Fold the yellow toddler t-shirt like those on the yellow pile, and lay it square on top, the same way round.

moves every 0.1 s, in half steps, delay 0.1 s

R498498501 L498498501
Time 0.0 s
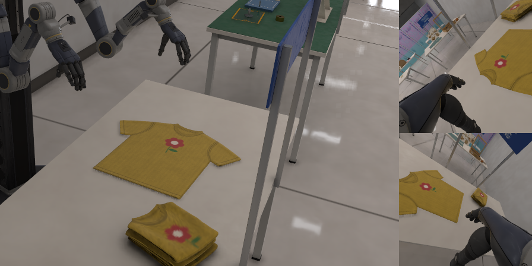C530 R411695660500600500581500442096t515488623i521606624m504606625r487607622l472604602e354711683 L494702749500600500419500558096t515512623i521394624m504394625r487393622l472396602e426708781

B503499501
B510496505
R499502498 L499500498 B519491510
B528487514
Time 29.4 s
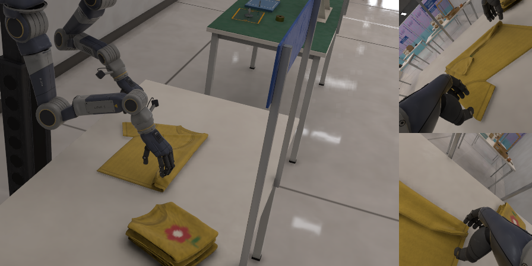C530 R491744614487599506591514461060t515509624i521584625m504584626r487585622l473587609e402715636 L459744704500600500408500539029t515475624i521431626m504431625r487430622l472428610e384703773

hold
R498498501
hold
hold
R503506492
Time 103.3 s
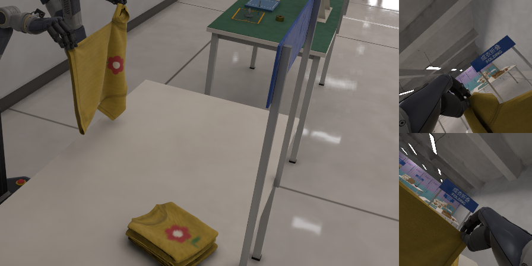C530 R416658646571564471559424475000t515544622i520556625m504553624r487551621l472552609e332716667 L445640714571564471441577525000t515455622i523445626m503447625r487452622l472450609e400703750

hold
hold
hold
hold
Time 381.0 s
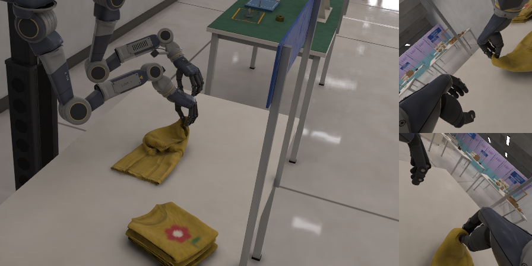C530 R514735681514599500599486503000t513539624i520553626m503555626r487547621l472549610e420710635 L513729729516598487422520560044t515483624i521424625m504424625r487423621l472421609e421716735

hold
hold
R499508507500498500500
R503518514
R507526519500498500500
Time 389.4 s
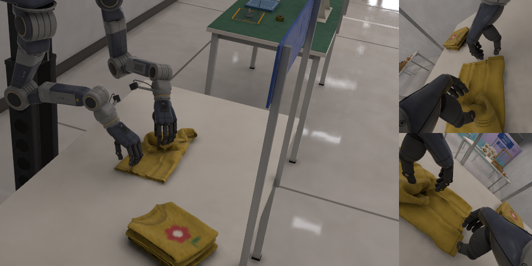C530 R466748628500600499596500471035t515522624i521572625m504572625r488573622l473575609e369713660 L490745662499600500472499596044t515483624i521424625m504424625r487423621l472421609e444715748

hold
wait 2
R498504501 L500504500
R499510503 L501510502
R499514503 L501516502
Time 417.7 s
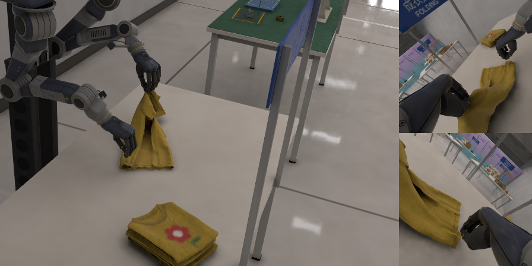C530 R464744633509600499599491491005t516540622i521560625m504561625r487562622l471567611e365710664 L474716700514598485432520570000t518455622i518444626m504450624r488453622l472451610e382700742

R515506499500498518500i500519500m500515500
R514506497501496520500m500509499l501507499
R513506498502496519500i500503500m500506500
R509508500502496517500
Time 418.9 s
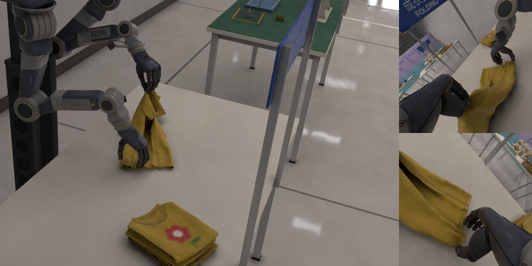C530 R468752632479598501598521494050t515514624i521579625m504579625r487579622l472582610e381717648 L474716700514598485432520570000t518455622i518444626m504450624r488453622l472451610e382700742

R500512500499500507500
R500508500
R498504501499500503500
R494500501501500502500
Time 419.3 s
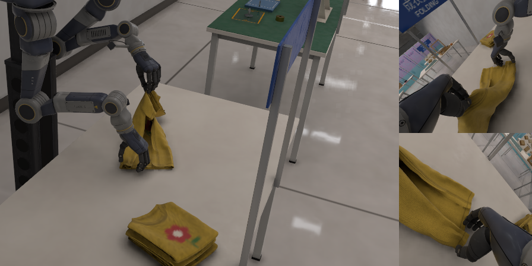C530 R468754632475597501597525494050t515514624i521579625m504579625r487579622l472582610e383717646 L474716700514598485432520570000t518455622i518444626m504450624r488453622l472451610e382700742

R492498502
R489498501
R485500501
R482500500
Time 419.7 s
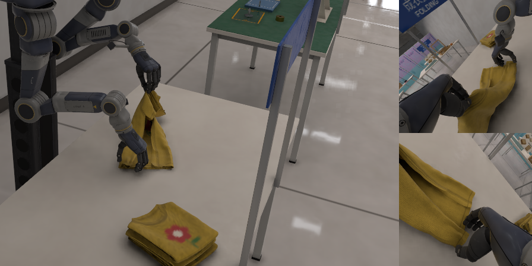C530 R466754633474597501597526495050t515514624i521579625m504579625r487579622l472582610e381717648 L474716700514598485432520570000t518455622i518444626m504450624r488453622l472451610e382700742

R480498501
R479500503
R479500503
R487500500
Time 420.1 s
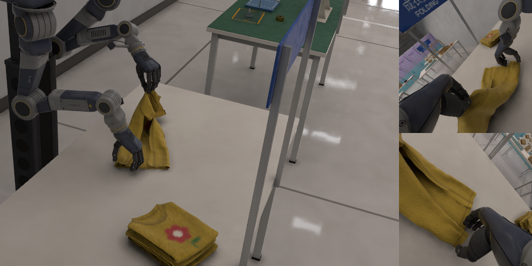C530 R462754633475597501597525495050t515514624i521579625m504579625r487579622l472582610e378716651 L474716700514598485432520570000t518455622i518444626m504450624r488453622l472451610e382700742

hold
hold
hold
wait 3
R498496501
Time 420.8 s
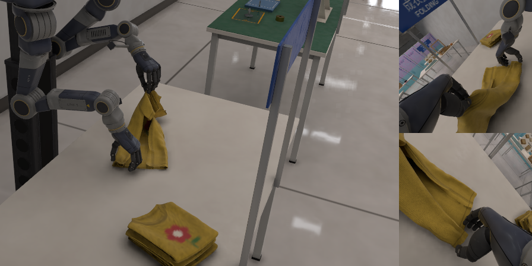C530 R461754633474597501597526495050t515514624i521579625m504579625r487579622l472582610e377716651 L474716700514598485432520570000t518455622i518444626m504450624r488453622l472451610e382700742

R498494501
R497496499
hold
R496498500
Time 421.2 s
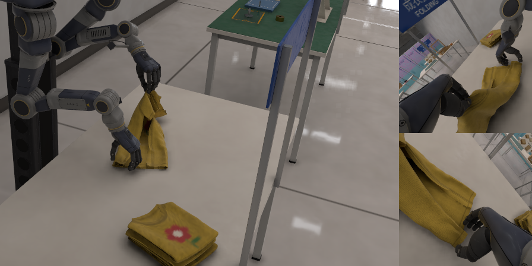C530 R461754633474597501597526495050t515514624i521579625m504579625r487579622l472582610e377716651 L474716700514598485432520570000t518455622i518444626m504450624r488453622l472451610e382700742

R491498500
R489500501
R487500502
R485500501
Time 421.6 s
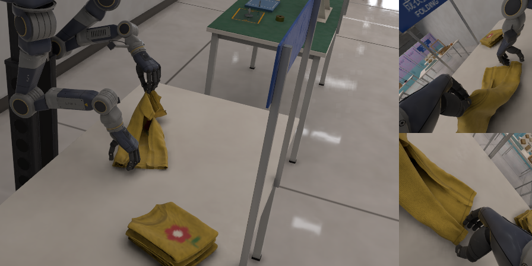C530 R459754633474597501597526495050t515514624i521579625m504579625r487579622l472582610e376715653 L474716700514598485432520570000t518455622i518444626m504450624r488453622l472451610e382700742

R483498502
R479498503
R479500503
R487500502
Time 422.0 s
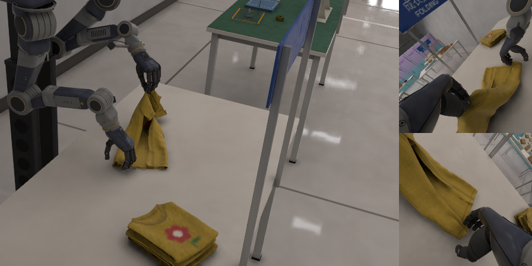C530 R455754633475597501597525494050t515514624i521579625m504579625r487579622l472582610e372714656 L474716700514598485432520570000t518455622i518444626m504450624r488453622l472451610e382700742

hold
R498500501
hold
Rt500496500i500504500m500504500r500504500l500504500 L501500502
R498496501499500498500t500495500i500505500m500505500r500506500l501505500 L508498498
R497492499498502496500m500505500 L516496492499500498500
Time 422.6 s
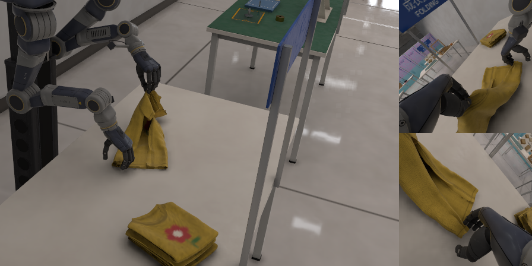C530 R455754633475597501597525494053t515513624i521581625m504581625r487581622l472584610e372714657 L475716701514598485432520570000t518455622i518444626m504450624r488453622l472451610e383701742

R496488497500504496500 L523494489
R496486497500504496500 L529494486497500499500
R498486496499504494500 L531492482497502499500
R497484495499504494500 L531488482499502498500
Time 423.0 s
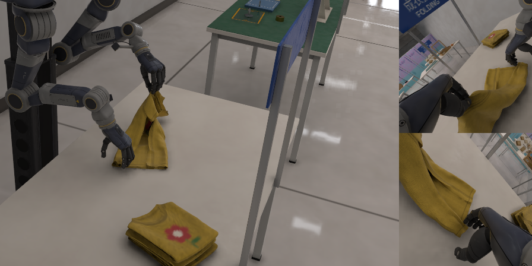C530 R454751633478598501597522492060t515509624i521584625m504584625r487585622l473587610e370713659 L480715697514598484432521570000t518455622i518444626m504450624r488453622l472451610e393708742

R497484495499504494500 L533484482499502498500
R496482493499504494500 L535482481499502498500
R498482492500506491500 L536480478496502497500
R498482492500506491500 L535478476496502495500
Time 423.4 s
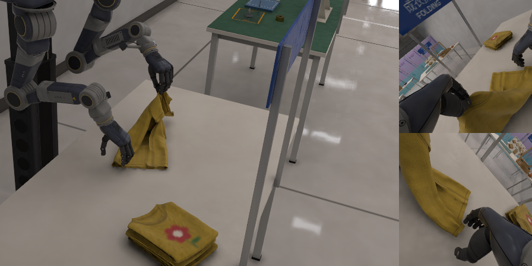C530 R454747631483599501598517489060t515509624i521584625m504584625r487585622l473587610e369712661 L488712693515597483433523571000t518455622i518444626m504450624r488453622l472451610e409714742

R498480492498506492500 L532472475495502494500
R498482492497506490500 L532466475492500493500
R500482491499506489500 L532460474489500492500
R502482490499504489500 L527456473490500489500
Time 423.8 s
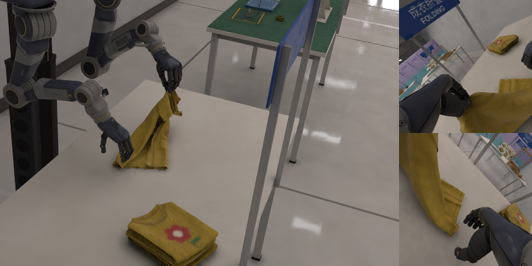C530 R455744629491600501598509484060t515509624i521584625m504584625r487585622l473587610e367711663 L496705687519596478435529570000t518455622i518444626m504450624r488453622l472451610e423717743

R505482487497504490500 L524452473491500491500
R506484486497504490500 L520450472491500491500
R508484485497504490500 L516450474490500489500
R508484485497504490500 L514450478491498491500
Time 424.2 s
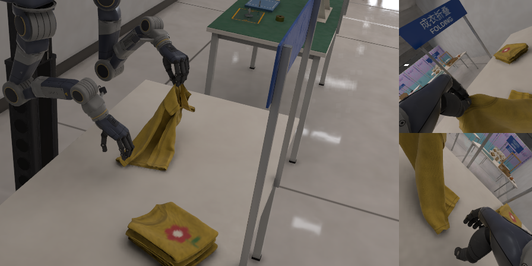C530 R457740626498600500598502481060t515509624i521584625m504584625r487585622l473587610e367711664 L502695680526592472438538568000t518455622i518444626m504450624r488453622l472451610e436717743

R510484484498504492500 L513452480491498491500
R513486485498504492500 L511454481491498491500
R514488484498504492500 L508456480492498493500
R513490485498504492500 L505456482492498493500
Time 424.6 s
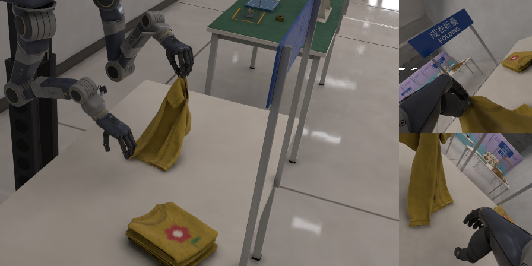C530 R460737622505600498597495478060t515509624i521584625m504584625r487585622l473587610e369712663 L505684675532589466439546565000t518455622i518444626m504450624r488453622l472451610e447715741

R513490485498502492500 L504458485492498493500
R513490485498502492500 L502460486493498495500
R512492488499502494500 L500466487496498495500
R511494490499502494500 L499470489496500495500
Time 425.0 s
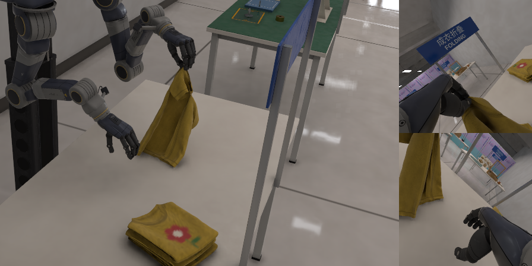C530 R463735619510599497596489476060t515509624i521584625m504584625r487585622l473587610e370713662 L506676671536585462440552561000t518455622i518444626m504450624r488453622l472451610e455713739

R509494491499502494500 L500472491496500495500
R506494490 L499476494496498495500
R504498494499502498500 L498486496
hold
